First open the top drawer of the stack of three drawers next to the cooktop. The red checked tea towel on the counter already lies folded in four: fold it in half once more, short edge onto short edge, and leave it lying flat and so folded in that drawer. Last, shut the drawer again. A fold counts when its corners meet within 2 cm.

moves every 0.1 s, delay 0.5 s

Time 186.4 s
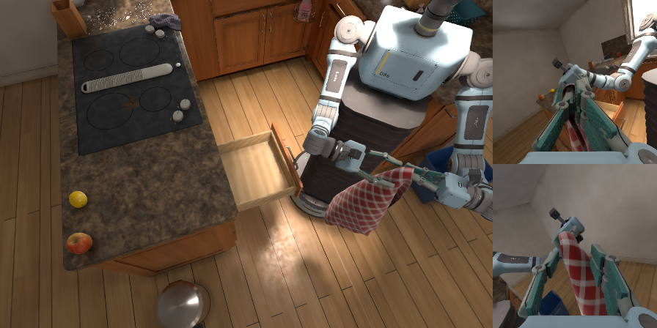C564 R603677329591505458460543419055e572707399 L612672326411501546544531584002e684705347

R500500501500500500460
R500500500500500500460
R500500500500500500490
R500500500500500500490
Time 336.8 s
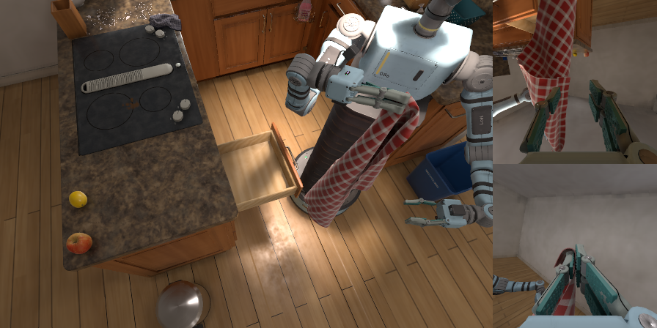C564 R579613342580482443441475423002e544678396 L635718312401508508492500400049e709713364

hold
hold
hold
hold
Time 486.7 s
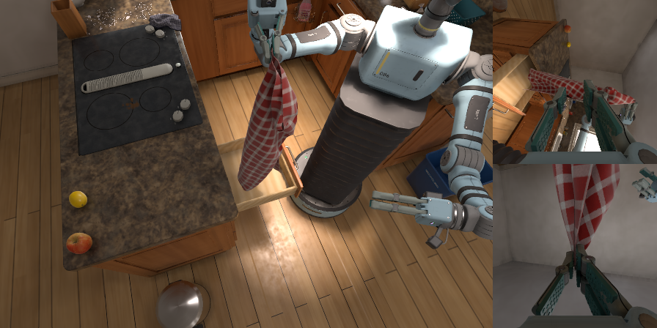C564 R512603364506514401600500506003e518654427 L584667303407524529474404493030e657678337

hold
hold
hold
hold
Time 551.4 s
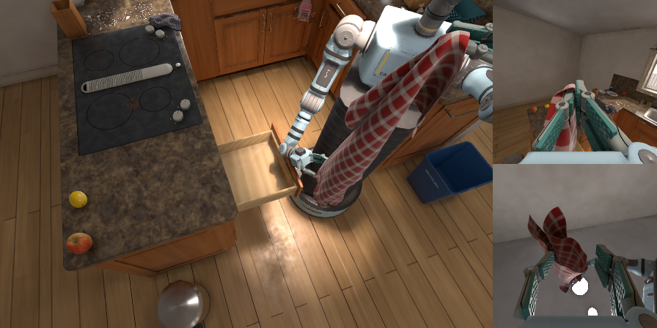C564 R571738361546444431583500556071e569727433 L580573338406500533532486594002e649625346

R487501512509499506500
R492500507505499503500
hold
hold
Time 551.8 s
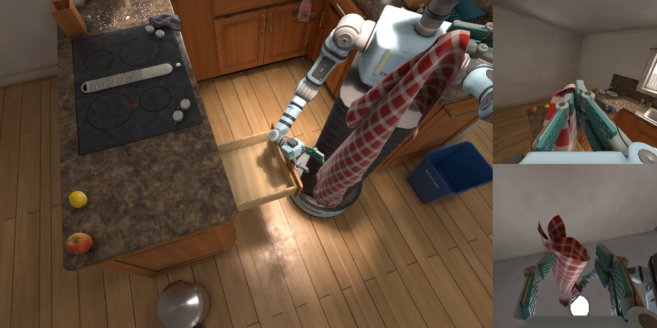C564 R563739368556466424581501559071e564728450 L580573338406500533532486594002e649625346

hold
hold
hold
hold
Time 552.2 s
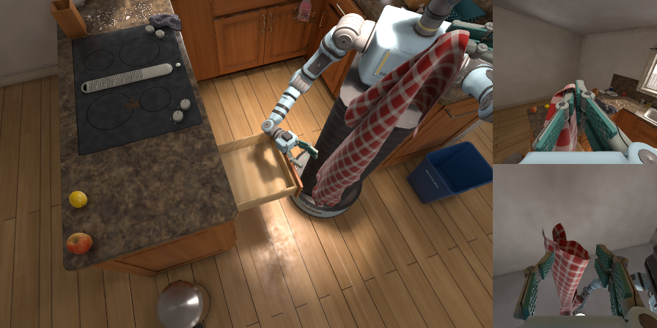C564 R559739372560480422579500561071e559725460 L580573338405500533532486594002e649625346

hold
hold
hold
hold
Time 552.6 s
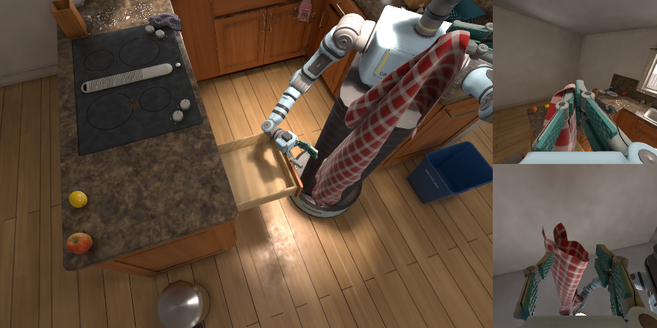C564 R559739372560479422579500561071e559725460 L580573338405500533532486594002e649625346

hold
hold
hold
hold
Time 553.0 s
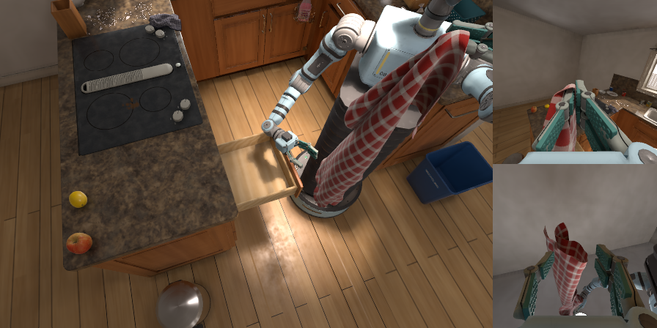C564 R559739372559479422579500561071e559725460 L580573338405500533532486594002e649625346

hold
hold
hold
hold
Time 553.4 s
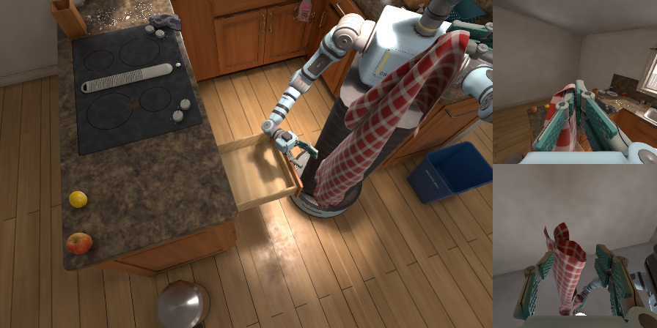C564 R559739372559479422579500561071e559725459 L580573338405500533532486594002e649625346

hold
hold
hold
hold
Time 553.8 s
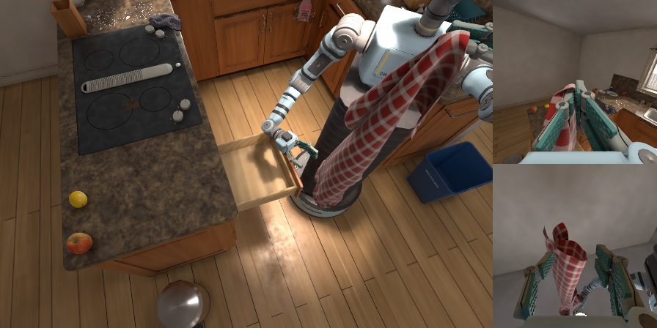C564 R559739372559479422579500561071e559725459 L580573338405500533532486594002e649625346

hold
hold
R500499496501502501515 L500501494498497500500
R499499492501505501500 L499503488497493500500
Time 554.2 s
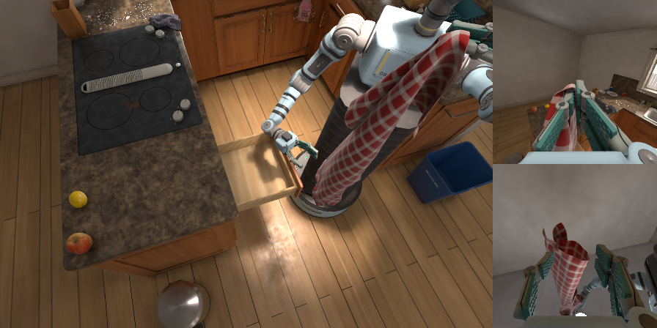C564 R559739372559479422579500561071e559725459 L580573338405500533532486594002e649625346

R499499490502506501500 L498504484496491501500
R499499489502505501500 L498504484496490501500
R499499489502505501500 L498505484496490501500
R499499489502506501500 L499504484496491501500
R499499490502506500500 L499504484496491501500
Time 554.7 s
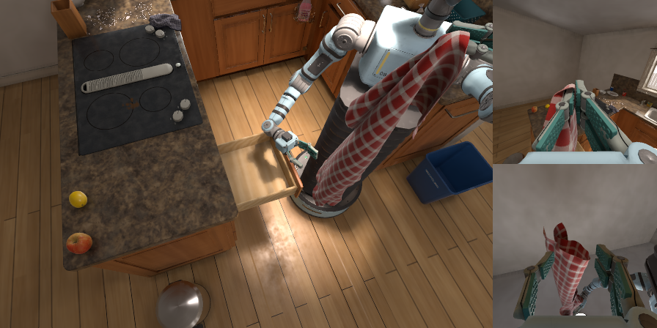C564 R559739371558480421581500559076e559725460 L579573337405501530530488595002e649626346

R500498491502506500500 L499504486496491500500
R500499490502506501500 L499504486496490500500
R500499490502506501500 L499504486496491501500
R500499489502506501500 L498505485496491501500
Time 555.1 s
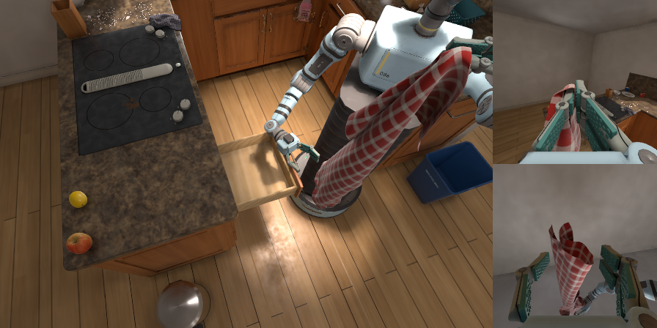C564 R558739366553483417584500554086e560726460 L579575331402501518518493598002e649628345

R500499490503506501500 L498506484497491501500
R499499490502506501500 L499505484496490501500
R499498490502506500500 L500504485496490501500
R500498490502505501500 L499504486496491500500
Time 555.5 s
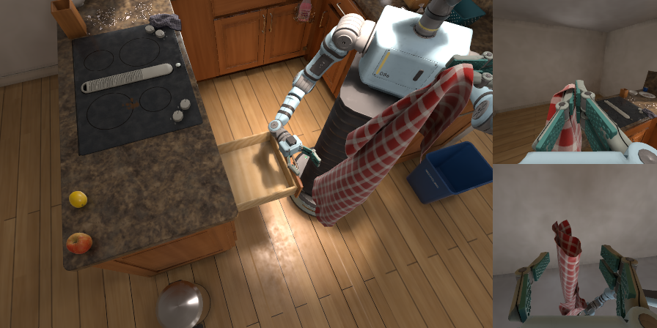C564 R558738362546486412589499546086e563727461 L578577324400501505505499600002e648631344

R499498491502505501500 L499504486496491500500
R499498491502506501500 L499505485496491501500
R500498490502506500500 L499505485496491501500
R500499489502506501500 L498505485496491501500
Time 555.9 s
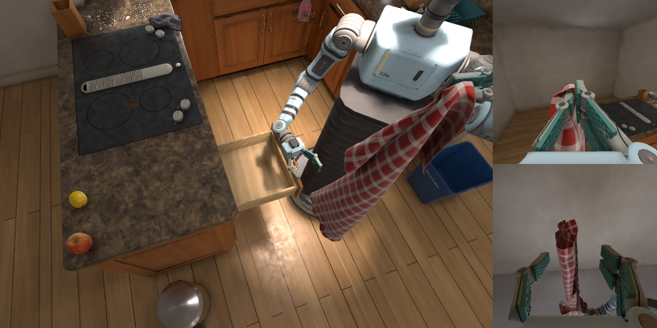C564 R558738357538489408592499539086e566728460 L578579317400500492492504600002e647635343

R499499489502506501500 L498505485496490501500
R499499490502506501500 L498504485496490501500
R499498490502505501500 L498504485496490501500
R499499490502505501500 L498503485496491501500
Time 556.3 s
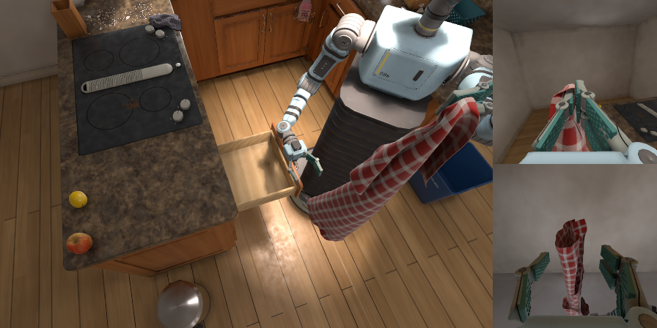C564 R557737353530493405595499530086e570729459 L577581310403498478478510597002e645639343

R499499490503506501500 L499503485496491501500
R499499490502506500500 L499504485497490500500
R499499492502505500500 L500504487497491500500
R499499495 L500502492498494501500
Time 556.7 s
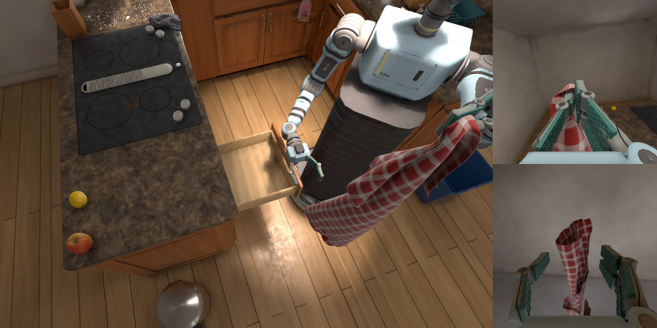C564 R557737348523496403597499523086e572730457 L577583305406496466466515593002e643642343

L500500498499498501500
hold
hold
hold
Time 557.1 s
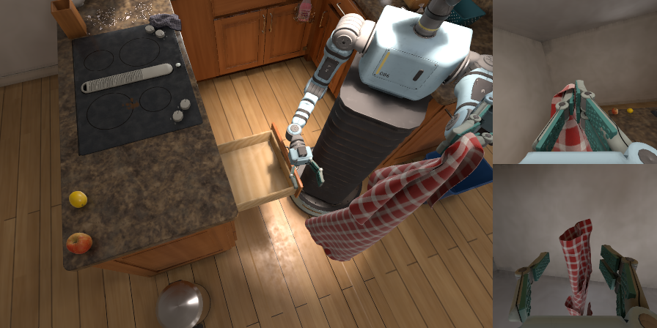C564 R556736344515499401599500515086e576730454 L576585298411493455454519587002e641645344

hold
hold
hold
hold
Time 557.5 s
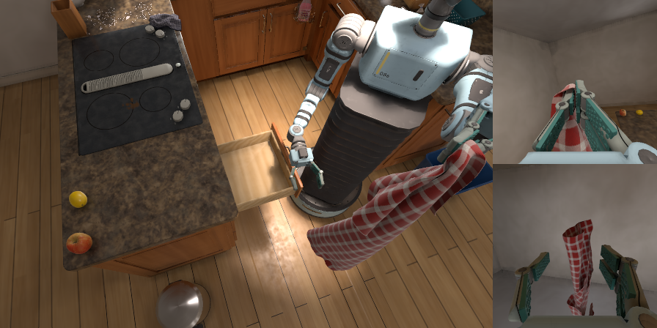C564 R556736342513500401599500513086e577731453 L576585296414491451450521584002e639646345

hold
hold
hold
hold
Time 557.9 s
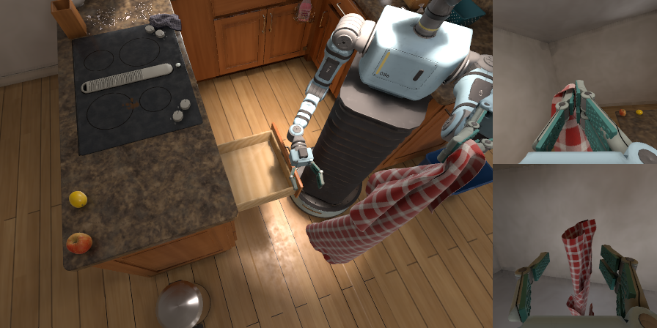C564 R556736343513500401599500513086e577731453 L576585296413492451450521584002e639646345

hold
hold
hold
hold
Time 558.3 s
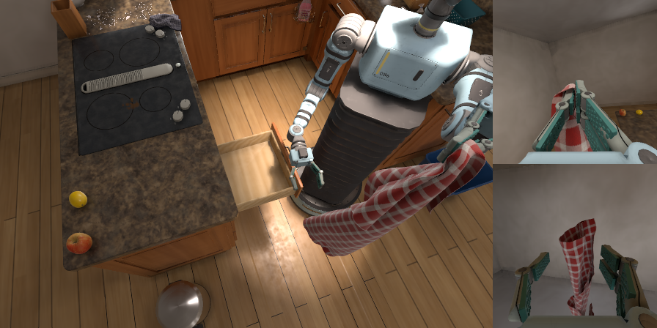C564 R556736343513500401599500513086e577731453 L576585296413492451450521584002e640646345

hold
hold
hold
hold
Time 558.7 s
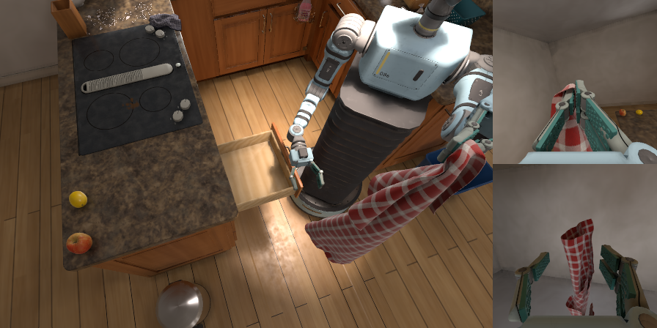C564 R556736343513500401599500513086e577731453 L576585296413492451450521584002e640646345

hold
hold
hold
hold
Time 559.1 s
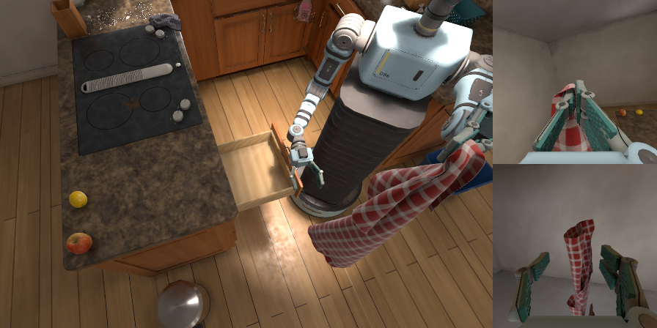C564 R556736343513500401599500513086e577731453 L576585296413492451450521584002e640646345

hold
hold
hold
hold
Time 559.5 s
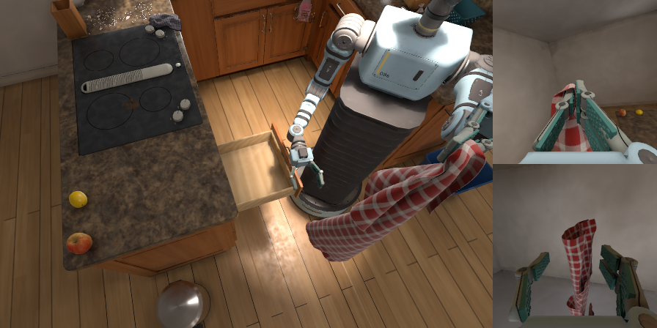C564 R556736343513500401599500513086e577731453 L576585296413492451450521584002e640646345

hold
hold
hold
hold
